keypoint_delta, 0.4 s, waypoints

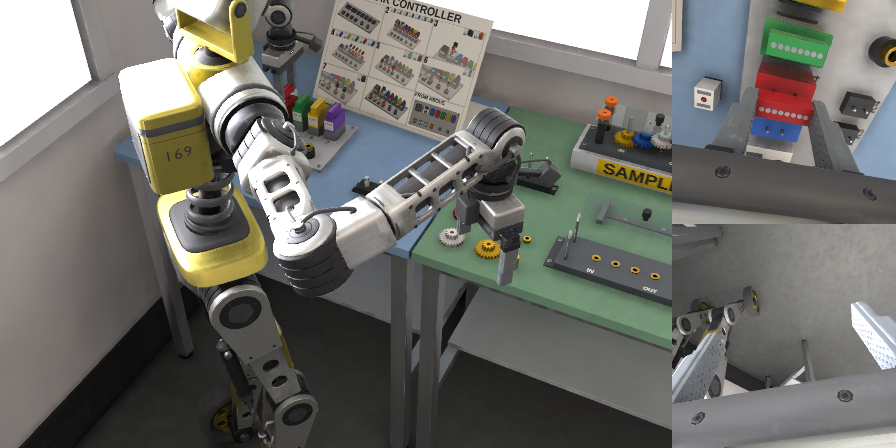R 184 881 918, 0 100 0, 38 0 -92, 110. L -167 1129 1764, 0 100 0, -49 0 -87, 43. Base. Camera 1232, -3 67 75, 100 4 0

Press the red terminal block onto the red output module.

R500500500 L500517500506499508495500491 B500500500
